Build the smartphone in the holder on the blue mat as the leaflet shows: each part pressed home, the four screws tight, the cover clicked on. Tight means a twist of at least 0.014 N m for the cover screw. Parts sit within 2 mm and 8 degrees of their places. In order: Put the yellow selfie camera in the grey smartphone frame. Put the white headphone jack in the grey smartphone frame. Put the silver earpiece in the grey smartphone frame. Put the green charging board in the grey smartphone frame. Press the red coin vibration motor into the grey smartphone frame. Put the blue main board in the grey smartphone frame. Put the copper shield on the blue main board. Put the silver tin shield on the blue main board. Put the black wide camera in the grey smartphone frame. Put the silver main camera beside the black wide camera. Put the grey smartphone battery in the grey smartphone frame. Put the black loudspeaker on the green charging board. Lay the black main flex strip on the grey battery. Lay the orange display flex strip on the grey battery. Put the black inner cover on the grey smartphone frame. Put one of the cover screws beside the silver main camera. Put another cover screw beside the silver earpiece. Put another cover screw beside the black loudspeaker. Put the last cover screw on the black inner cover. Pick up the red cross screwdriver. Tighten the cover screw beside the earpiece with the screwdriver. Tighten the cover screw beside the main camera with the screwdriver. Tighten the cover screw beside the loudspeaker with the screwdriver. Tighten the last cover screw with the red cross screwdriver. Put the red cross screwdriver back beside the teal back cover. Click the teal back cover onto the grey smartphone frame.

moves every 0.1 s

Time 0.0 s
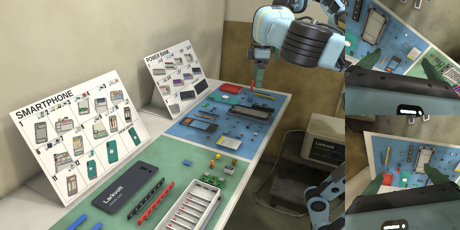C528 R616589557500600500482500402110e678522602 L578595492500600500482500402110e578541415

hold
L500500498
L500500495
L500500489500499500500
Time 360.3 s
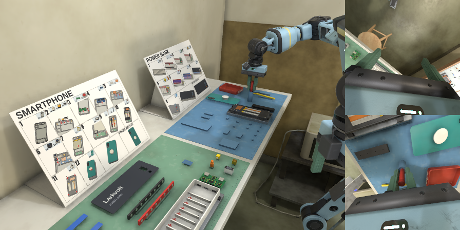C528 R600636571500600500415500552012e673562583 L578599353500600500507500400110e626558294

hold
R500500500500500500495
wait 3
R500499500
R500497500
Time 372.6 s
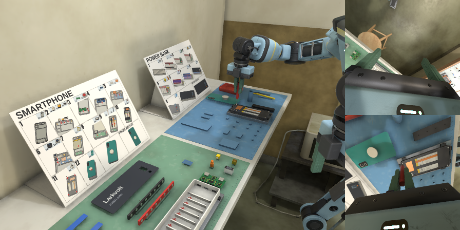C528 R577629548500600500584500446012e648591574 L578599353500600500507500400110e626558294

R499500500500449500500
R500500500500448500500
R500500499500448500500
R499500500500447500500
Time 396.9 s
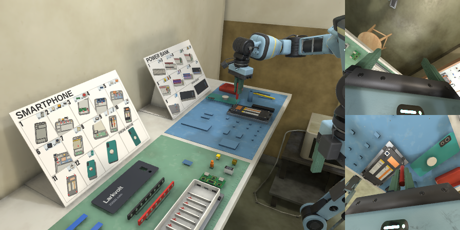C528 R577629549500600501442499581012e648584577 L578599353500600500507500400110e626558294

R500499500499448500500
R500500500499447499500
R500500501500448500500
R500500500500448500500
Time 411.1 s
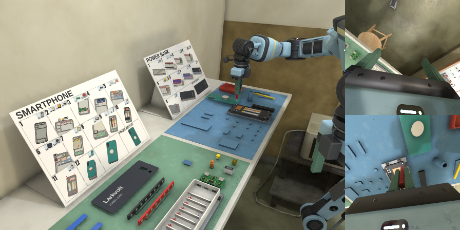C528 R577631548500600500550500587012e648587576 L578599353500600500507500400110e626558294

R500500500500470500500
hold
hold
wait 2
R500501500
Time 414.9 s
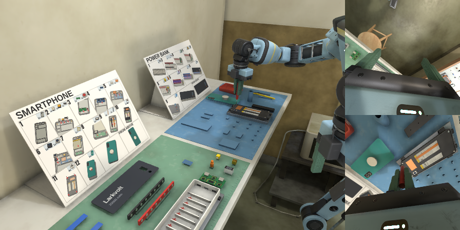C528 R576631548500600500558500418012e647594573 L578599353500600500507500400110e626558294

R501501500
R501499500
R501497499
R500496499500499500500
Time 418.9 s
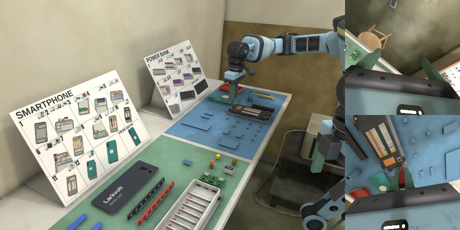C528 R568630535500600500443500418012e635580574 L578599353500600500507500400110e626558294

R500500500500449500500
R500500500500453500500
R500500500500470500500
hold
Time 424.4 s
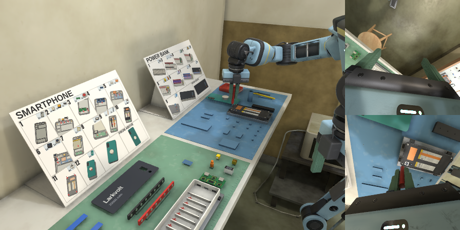C528 R569631535500600500600500506012e635591570 L578599353500600500507500400110e626558294

R500500499499449500500
R500499500499449500500
R500500501500449500500
R500500501500449501500
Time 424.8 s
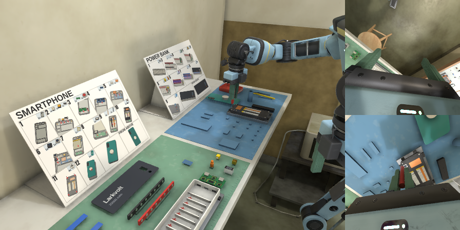C528 R569631535500600500568500574012e635588571 L578599353500600500507500400110e626558294

R500500500500449500500
R501500500500449500500
R500499500500449500500
R500499500500449500500
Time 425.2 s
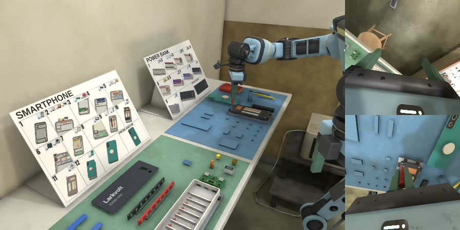C528 R569630535500600500497500600012e635586572 L578599353500600500507500400110e626558294

R500501500500450500500
R500501501500450500500
R500500501500449500500
R500499500499449500500
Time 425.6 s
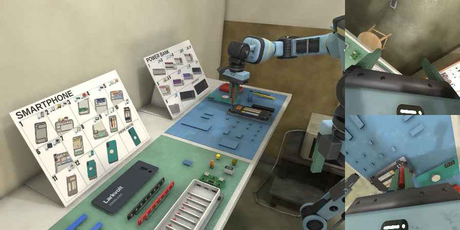C528 R569631535500600500429500570012e636584573 L578599353500600500507500400110e626558294

R500500500499449500500
R499500500500449500500
R499500500500448500500
R500500500500448500500
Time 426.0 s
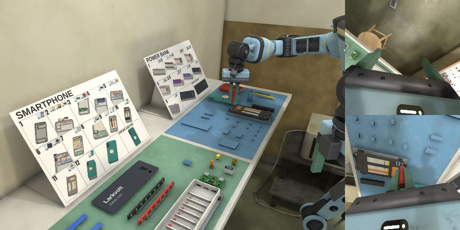C528 R568631535500600500400500500012e635582573 L578599353500600500507500400110e626558294

R500500500500450500500e499493502
R499500500500450500500
R500500500500449500500
R500500500500449500500
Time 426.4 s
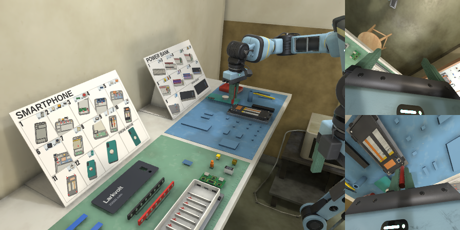C528 R568631535500600500428500431012e635580574 L578599353500600500507500400110e626558294

R500500500500449500500
R500500500500449500500
R500500500500449500500
R500499499500450500500
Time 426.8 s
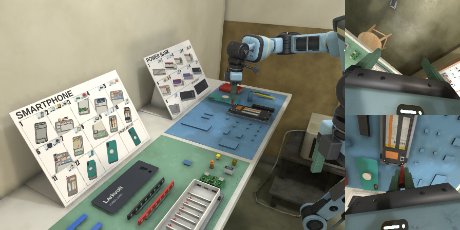C528 R568631535500600500495500400012e635579574 L578599353500600500507500400110e626558294

R500499499500453500500
R500500500500470500500
hold
R500500500500499500500
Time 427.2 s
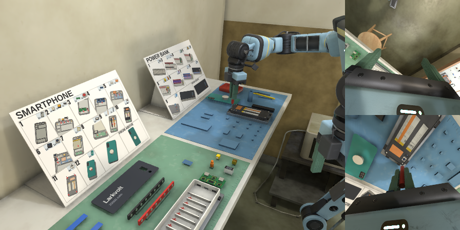C528 R568630535500600500531500405012e634578574 L578599353500600500507500400110e626558294

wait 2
R500501500
R500502499
hold
R500501500500503500500
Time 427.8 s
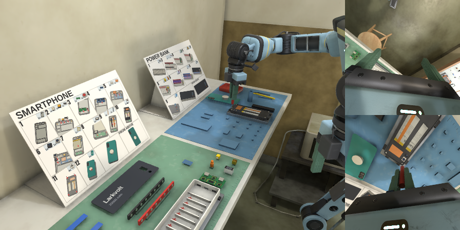C528 R568631535500600500530500405012e634579574 L578599353500600500507500400110e626558294

R500501500500521500500
R500501500500540500500
R500502501500549500500
R500502501500550500500e501500500
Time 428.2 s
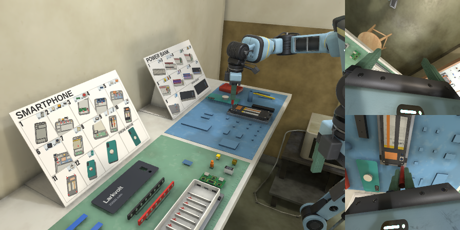C528 R568631535500600500473500404012e635580574 L578599353500600500507500400110e626558294

R500501500500551500500
R500501500500551500500
R500501500500551500500
R500501500500551500500
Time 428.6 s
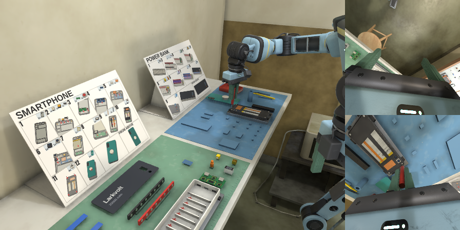C528 R568631535500600500413500451012e635580574 L578599353500600500507500400110e626558294

R500502500500551500500
R500502500500550500500
R501502500499550500500
R501502500499551500500
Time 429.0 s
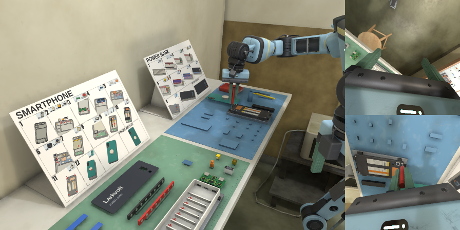C528 R568631535500600500403500524012e635582573 L578599353500600500507500400110e626558294

R500501499500551500500
R500502499500550500500
R501502499500550500500
R501502500500551500500
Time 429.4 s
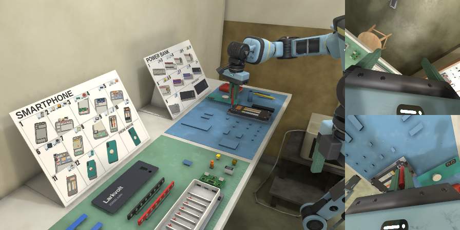C528 R569631535500600500447500585012e636584573 L578599353500600500507500400110e626558294

R500502499500551500500e500502500
R500502499500551500500
R500502500500551500500
R500502500499551500500
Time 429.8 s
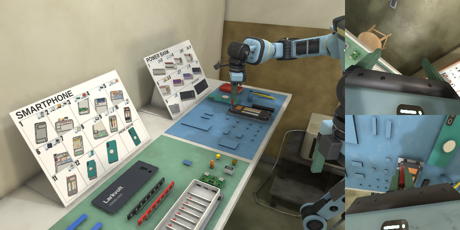C528 R569631535500600500521500598012e635586572 L578599353500600500507500400110e626558294

R500502500499550500500
R500501500500550500500
R500501500500551500500
R500502500500551500500
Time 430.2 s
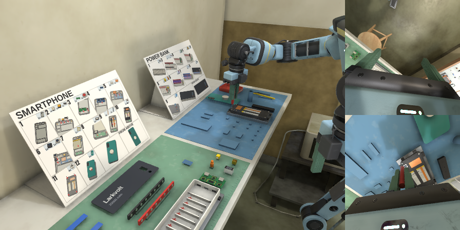C528 R569631535500600500583500556012e636588572 L578599353500600500507500400110e626558294

R499501500500551500500
R499501500500551500500
R499502500500551500500
R499502499500550499500
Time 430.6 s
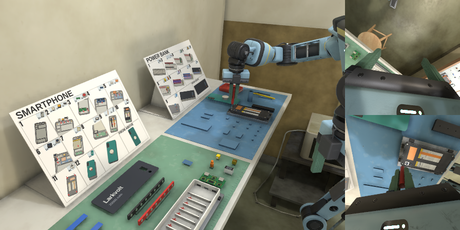C528 R568631535500600500598500482012e636591570 L578599353500600500507500400110e626558294

R499502500500550499500
R499502500500547500500
R500502500500530501500
R500502500500511500500
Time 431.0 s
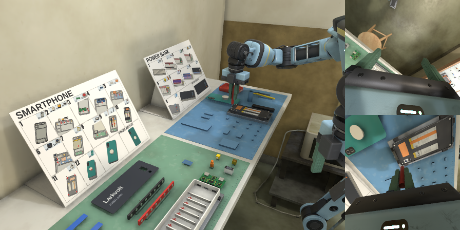C528 R568631535500600500575500434012e635594569 L578599353500600500507500400110e626558294

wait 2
R500500500
hold
R500500500
R499499500500496500500
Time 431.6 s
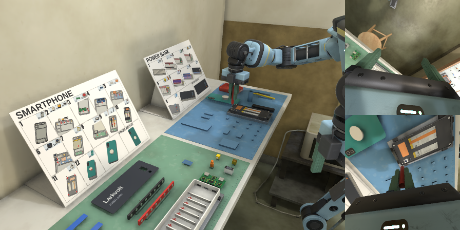C528 R568631535500600500575499433012e635594568 L578599353500600500507500400110e626558294

R499500499500478500500
R500500499500459501500
R501500500500451501500
R501500500500450500500
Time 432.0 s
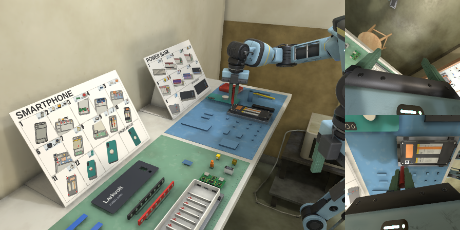C528 R568631535500600500598500478012e635592570 L578599353500600500507500400110e626558294

R500499500500450500500
R500499500500449500500
R500499500500449500500
R500500500500450500500
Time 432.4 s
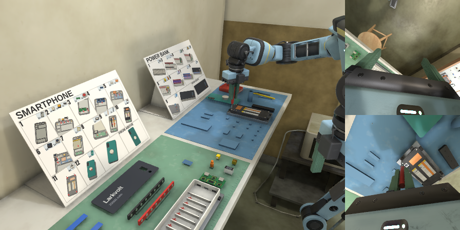C528 R568631535500600500586500551012e635589571 L578599353500600500507500400110e626558294

R500500500500449500500
R500500500500450500500
R500500501500449500500
R501500501500449500500
